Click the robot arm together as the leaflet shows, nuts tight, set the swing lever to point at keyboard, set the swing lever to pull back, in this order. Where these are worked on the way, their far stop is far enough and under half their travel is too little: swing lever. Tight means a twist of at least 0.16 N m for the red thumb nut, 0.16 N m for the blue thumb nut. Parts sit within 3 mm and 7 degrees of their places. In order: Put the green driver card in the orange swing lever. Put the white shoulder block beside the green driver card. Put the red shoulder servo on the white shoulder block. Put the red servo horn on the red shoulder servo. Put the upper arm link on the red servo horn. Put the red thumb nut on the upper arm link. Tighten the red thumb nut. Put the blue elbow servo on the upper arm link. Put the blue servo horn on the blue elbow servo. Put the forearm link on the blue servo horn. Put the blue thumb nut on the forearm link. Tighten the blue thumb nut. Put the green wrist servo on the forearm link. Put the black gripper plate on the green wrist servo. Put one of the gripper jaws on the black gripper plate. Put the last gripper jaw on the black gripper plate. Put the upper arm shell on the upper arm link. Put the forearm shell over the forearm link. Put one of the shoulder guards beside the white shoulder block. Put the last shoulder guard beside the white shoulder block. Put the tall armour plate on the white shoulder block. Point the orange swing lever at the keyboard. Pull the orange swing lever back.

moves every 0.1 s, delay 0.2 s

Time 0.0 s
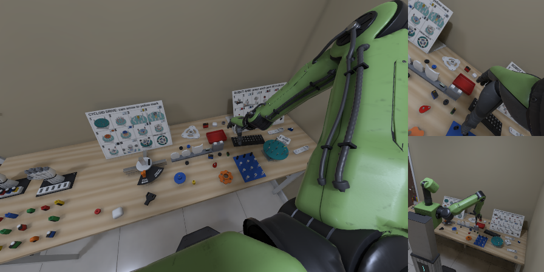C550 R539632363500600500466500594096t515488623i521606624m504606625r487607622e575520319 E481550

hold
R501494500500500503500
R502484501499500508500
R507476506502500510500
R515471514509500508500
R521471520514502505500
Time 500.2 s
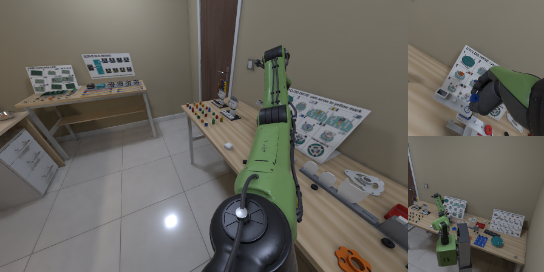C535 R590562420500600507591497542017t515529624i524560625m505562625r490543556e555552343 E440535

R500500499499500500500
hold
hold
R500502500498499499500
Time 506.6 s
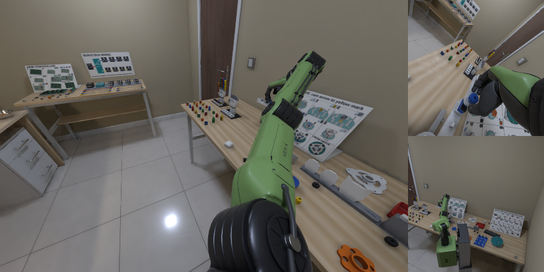C535 R589565419509599512457493590026t515526624i524566625m507568625r490540566e558547341 E440535

Rt500504500i500495500m500496500
Rt500499500i500499500m500496500
Rm500495500
Rm500495500
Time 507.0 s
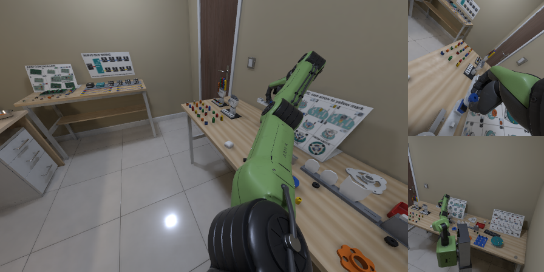C535 R589565419509599512457493590021t515528625i524563626m507563625r490540566e558547341 E440535

Rt500507499i499496499m500499499
Rt501512497i499494498m499497498r500500497
R500499499499502501500t501510498
R500499500497511504500t501510497i499494498m500496498r500500497
R501499501495521508500r500500497
R501499501494527509500
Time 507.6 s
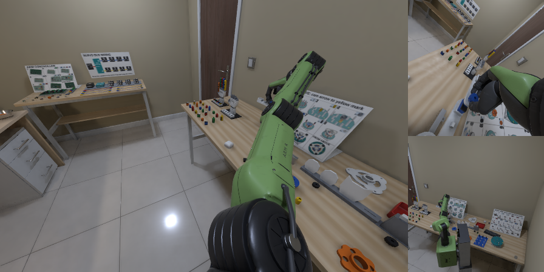C535 R589565419509599511460494591018t515530624i524562625m506562625r490540563e557547341 E440535

R501499501493528508500r500500497
R501499501493529506500
R501499501494529504500r500501497
R500499501494529501500
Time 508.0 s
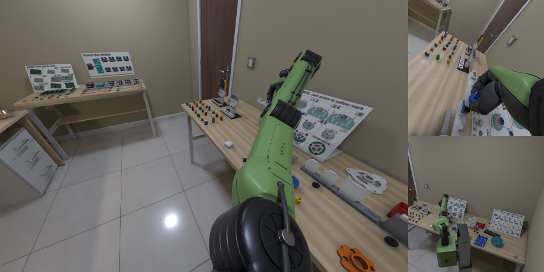C535 R589565419499600500497500600018t515529624i524562625m506562624r490540560e557548341 E440535

R499499500495529499500
R499499500496530497500r500501498
R499500500497530496500
R499499499500530496500t502513497i499494499r500501499
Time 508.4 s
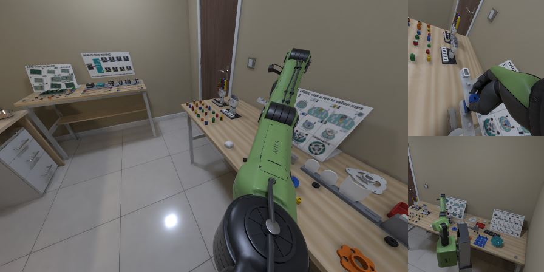C535 R589565419496600493538508592018t514529624i524562625m506562624r490541557e555550342 E440535

R499499499502530496500t502514496i499493498m500496499r500501500
R499499498504530497500t502511498i499495499m500498500r500501500
R499499498506529498500
R499500498508529500500t503512497m499496499
